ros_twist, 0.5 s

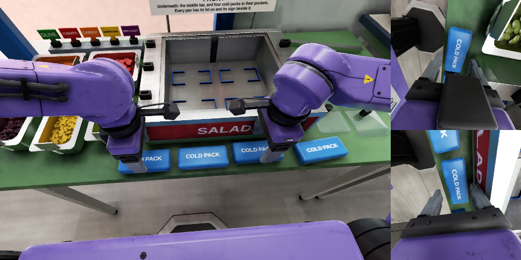R 312 -184 845, 0 0 -100, 100 1 0, 68. L 308 110 845, 0 0 -100, 100 0 0, 68. Base. Head -4 58. Camera 119 -5 1237, 53 -4 -85, -7 -100 0

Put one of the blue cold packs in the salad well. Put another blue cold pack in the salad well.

right_twist: {linear: {x: 0.000, y: 0.000, z: -0.004}, angular: {x: 0.01, y: 0.01, z: -0.01}}
right_gripper: {position: 0.071}
left_twist: {linear: {x: 0.000, y: 0.000, z: -0.004}, angular: {x: 0.00, y: 0.00, z: 0.00}}
left_gripper: {position: 0.068}
cmd_vel: {linear: {x: 0.000, y: 0.000}, angular: {z: 0.000}}
head: {pan: 0.00, tilt: 0.00}
